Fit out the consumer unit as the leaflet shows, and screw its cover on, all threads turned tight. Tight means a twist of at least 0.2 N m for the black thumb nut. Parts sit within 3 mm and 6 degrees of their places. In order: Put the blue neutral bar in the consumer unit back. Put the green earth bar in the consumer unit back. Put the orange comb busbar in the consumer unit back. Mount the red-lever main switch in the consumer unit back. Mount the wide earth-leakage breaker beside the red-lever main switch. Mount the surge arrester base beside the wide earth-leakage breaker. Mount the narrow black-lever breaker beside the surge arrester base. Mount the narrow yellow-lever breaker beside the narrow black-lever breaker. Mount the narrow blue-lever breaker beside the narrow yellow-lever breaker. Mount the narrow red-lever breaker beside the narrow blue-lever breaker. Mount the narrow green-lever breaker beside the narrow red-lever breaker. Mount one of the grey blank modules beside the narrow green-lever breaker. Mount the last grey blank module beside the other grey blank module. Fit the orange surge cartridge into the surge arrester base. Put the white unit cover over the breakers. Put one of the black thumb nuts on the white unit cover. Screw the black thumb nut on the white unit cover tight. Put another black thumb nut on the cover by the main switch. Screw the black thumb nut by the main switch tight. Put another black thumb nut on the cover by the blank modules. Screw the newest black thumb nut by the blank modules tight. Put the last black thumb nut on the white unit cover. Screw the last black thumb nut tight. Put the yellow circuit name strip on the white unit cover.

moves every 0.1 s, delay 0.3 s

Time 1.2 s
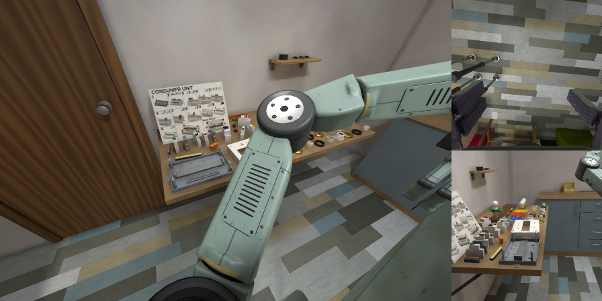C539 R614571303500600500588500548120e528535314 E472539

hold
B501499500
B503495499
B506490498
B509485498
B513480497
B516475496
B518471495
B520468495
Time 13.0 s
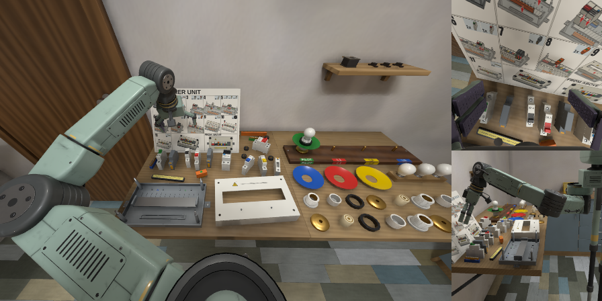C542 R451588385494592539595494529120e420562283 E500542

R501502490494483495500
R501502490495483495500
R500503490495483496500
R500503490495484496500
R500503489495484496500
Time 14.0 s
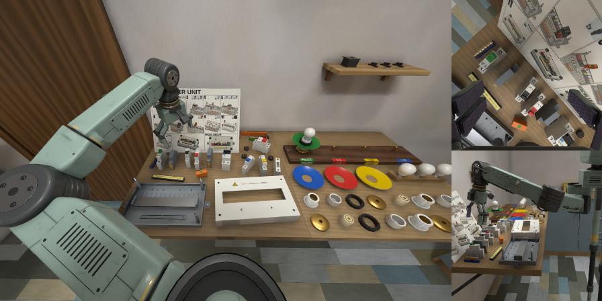C542 R451591375492598516559492580120e422556284 E500542

R501502490495484495500
R501502490495484496500
R501502489495483496500
R500502490495485496500
R500501494496491497500
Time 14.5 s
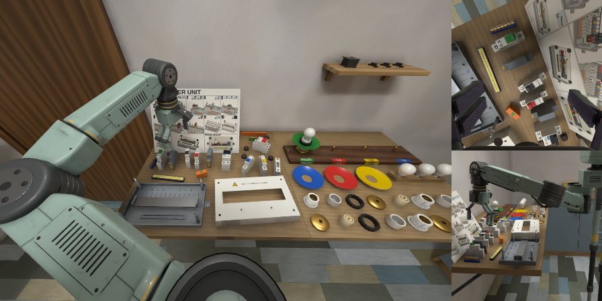C542 R451592369496600506534495594120e423555284 E500542

hold
R501500500500499500500
hold
hold
R494500501500493500492
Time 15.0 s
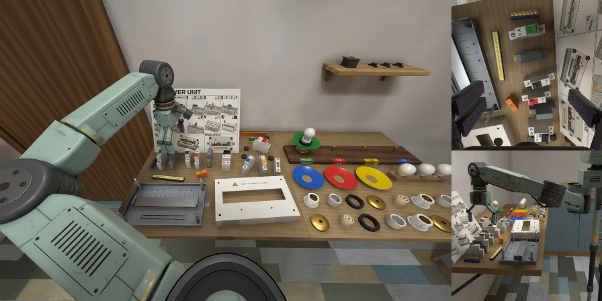C542 R452593366500600500516500599120e422555284 E500542

R489501501500486500484
R486502501500482500500
R486502501500482500484
R487502501500482500500
R487502501500482500490
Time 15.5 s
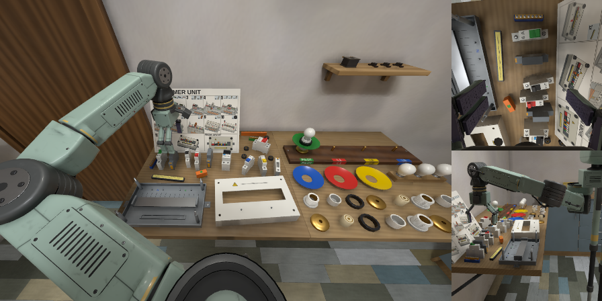C542 R448593366500600500499500600103e422554283 E500542

R486502501500481500500
R486502501500482500489
R487502501500482500500
R487501501500482501489
R486501501500482501500
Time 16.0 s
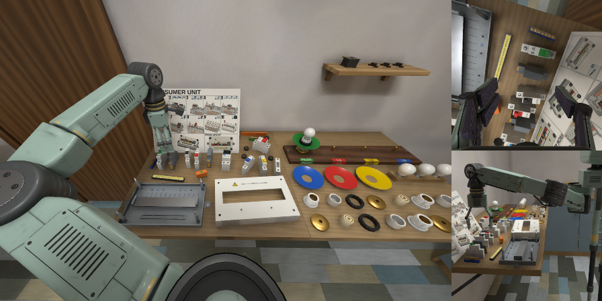C542 R441594367500600500469500595088e422553281 E500542

R486502500500482500490
R486503500500482500500
R486503500501482500489
R487502501501482500500
R487502501500482500489
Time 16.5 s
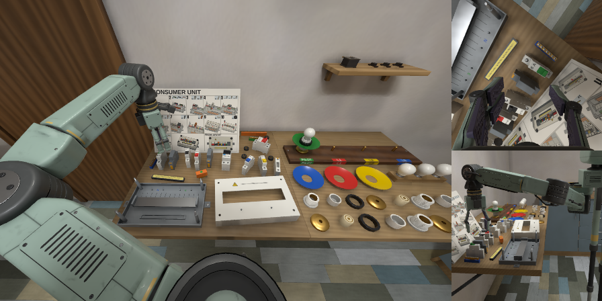C542 R434595367500600500439500579065e421553280 E500542

R487502501500482500500
R487502501500482500489
R487502500500482501500
R488502501500482501489
R487502501500481500500
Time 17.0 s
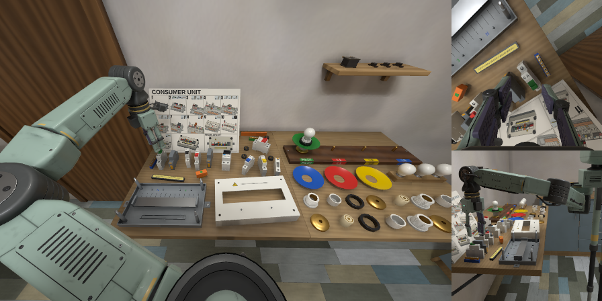C542 R427596367500600500416500555048e421552279 E500542

R486502501500482500490
R486502500500482500500
R487502500500483500500
R492501500500489500500
R497500501
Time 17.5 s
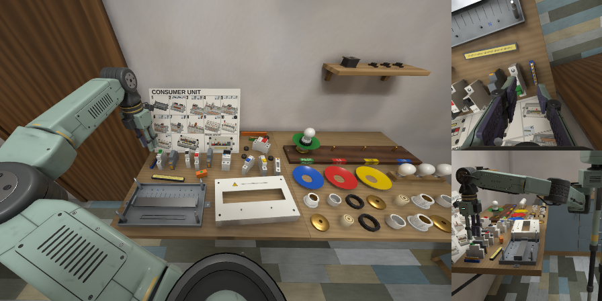C542 R419598368500600500402500521026e421552279 E500542

hold
R500500500
R500503500500500500490
R499516502500499500500
R499530504500498500500
